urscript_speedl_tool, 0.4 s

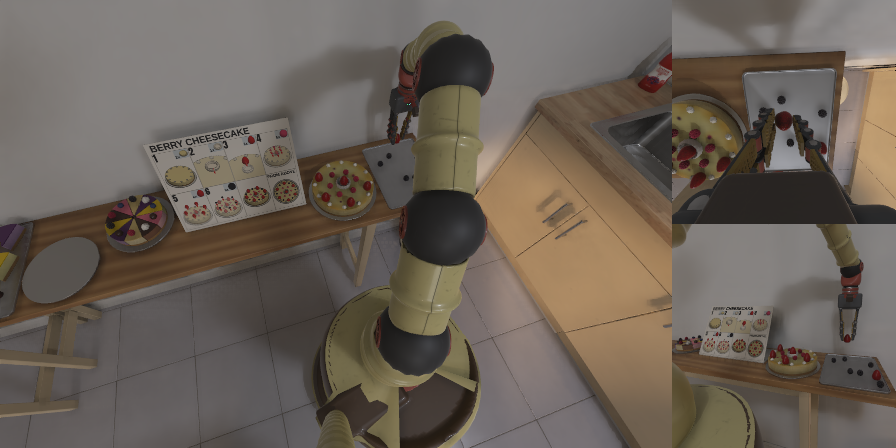R 219 732 776, 0 100 1, 95 -1 30, 28. Base. Camera 865, 0 87 49, 100 0 0

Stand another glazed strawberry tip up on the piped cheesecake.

speedl(in_tool([-0.062, -0.212, 0.016, 0.00, 0.00, 0.00]), a=5)
rq_move(209)
set_base([0.000, 0.000, 0.000])
